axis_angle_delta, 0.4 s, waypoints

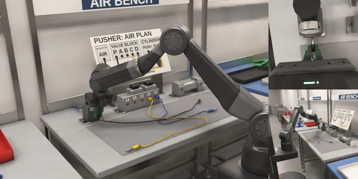R 674 362 51, 34 0 -94, -1 -100 0, 13. Base. Camera -533 928 583, 80 -51 -30, -55 -83 -5

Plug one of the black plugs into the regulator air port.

position: 2.1 -0.2 0.0; rotation: -0.72 0.22 -0.66 0.3; gripper: 0.0
base: 0.0 0.0 0.0
